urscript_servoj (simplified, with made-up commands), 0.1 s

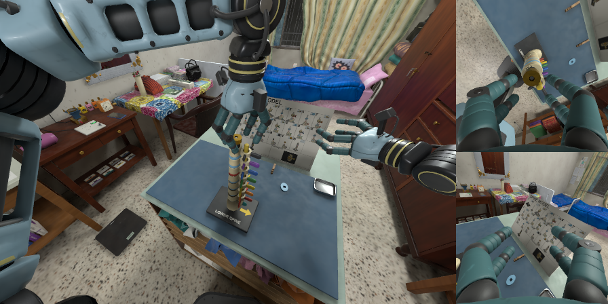R joints 60 94 -57 129 69 -18 105, 533 -254 320, 84 46 -27, 51 -84 17, 59, tips 19 -38 131, 19 38 131, -19 38 131, -19 -38 131. L joints 131 15 -100 85 -51 95 18, 412 7 367, 0 0 -100, 63 -77 0, 44, tips 19 30 131, 19 -30 131, -19 -30 131, -19 29 131. Torso joints 707. Base. Camera 135 7 582, 73 8 -68, 11 -99 0
right: servoj([1.0390, 1.6363, -0.9942, 2.2583, 1.2091, -0.3178, 1.8286])
right: rq_move(120)
right: set_thumb([0.019, -0.038, 0.131])
right: set_index([0.019, 0.038, 0.131])
right: set_middle([-0.019, 0.038, 0.131])
right: set_ring([-0.019, -0.038, 0.131])
left: servoj([2.2894, 0.2634, -1.7390, 1.4836, -0.8921, 1.6659, 0.3079])
left: rq_move(155)
left: set_thumb([0.019, 0.030, 0.131])
left: set_index([0.019, -0.030, 0.131])
left: set_middle([-0.019, -0.030, 0.131])
left: set_ring([-0.019, 0.029, 0.131])
set_torso([0.707])
set_base([0.000, 0.000, 0.0000])

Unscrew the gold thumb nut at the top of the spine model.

right: servoj([1.0389, 1.6363, -0.9945, 2.2581, 1.2077, -0.3176, 1.8296])
left: servoj([2.2035, 0.3183, -1.6266, 1.5328, -0.9766, 1.7283, -0.3116])
left: rq_move(154)
set_base([0.000, 0.000, 0.0001])
